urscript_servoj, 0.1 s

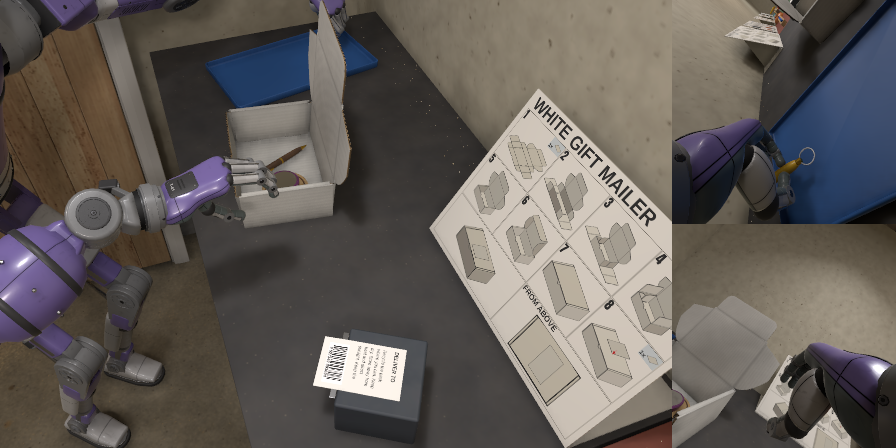R joints 86 52 -64 127 15 -32 56, 534 -11 991, 52 47 -71, 52 48 70, 52, tips 15 13 124, 21 81 125, 4 80 126, -13 81 121. L joints 65 67 5 34 83 -77 -98, 444 697 856, 20 26 -95, -80 60 0, 2, tips 17 -34 106, 18 -57 108, 6 -43 68, -10 -41 60. Torso joints 365. Base. Camera 838 -572 1615, -20 65 -74, 96 29 0
servoj([1.5009, 0.9004, -1.1209, 2.2194, 0.2659, -0.5647, 0.9701]) # right
rq_move(116) # right
set_thumb([0.015, 0.013, 0.124]) # right
set_index([0.021, 0.081, 0.125]) # right
set_middle([0.004, 0.080, 0.126]) # right
set_ring([-0.013, 0.081, 0.121]) # right
servoj([1.1296, 1.1661, 0.0918, 0.5939, 1.4491, -1.3518, -1.7042]) # left
rq_move(251) # left
set_thumb([0.017, -0.034, 0.106]) # left
set_index([0.018, -0.057, 0.108]) # left
set_middle([0.006, -0.043, 0.068]) # left
set_ring([-0.010, -0.041, 0.060]) # left
set_torso([0.365])
set_base([0.000, 0.000, 0.0000])

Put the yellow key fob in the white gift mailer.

servoj([1.5003, 0.9015, -1.1202, 2.2209, 0.2653, -0.5648, 0.9707]) # right
rq_move(115) # right
servoj([1.0200, 1.2184, 0.1600, 0.7565, 1.4826, -1.3832, -1.5689]) # left
rq_move(253) # left
set_thumb([0.017, -0.035, 0.106]) # left
set_index([0.019, -0.055, 0.107]) # left
set_middle([0.006, -0.043, 0.069]) # left
set_ring([-0.010, -0.042, 0.060]) # left
set_base([0.000, 0.000, -0.0001])
